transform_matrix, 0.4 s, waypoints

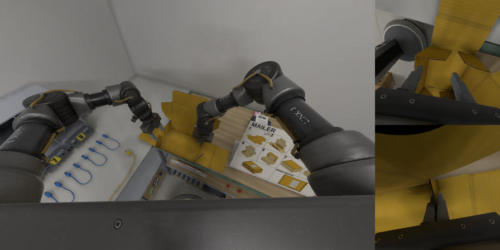R 490 -101 62, 13 -6 -99, -40 -91 0, 2. L 501 155 138, -12 -26 -96, 91 -41 0, 62. Base. Head -1 54. Camera 122 -2 753, 58 -1 -81, -2 -100 0
right matrix: 0.906 -0.404 0.127 0.490 -0.401 -0.915 -0.056 -0.101 0.139 0.000 -0.990 0.062; gripper: 0.002
left matrix: 0.393 0.912 -0.118 0.501 0.873 -0.410 -0.265 0.155 -0.290 0.001 -0.957 0.138; gripper: 0.062
base: 0.000 0.000 0.000
head: -0.020 0.951

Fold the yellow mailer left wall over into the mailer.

right matrix: 0.907 -0.403 0.121 0.490 -0.400 -0.915 -0.054 -0.100 0.133 0.001 -0.991 0.059; gripper: 0.000
left matrix: 0.388 0.912 -0.129 0.526 0.872 -0.409 -0.268 0.228 -0.297 -0.008 -0.955 0.122; gripper: 0.076
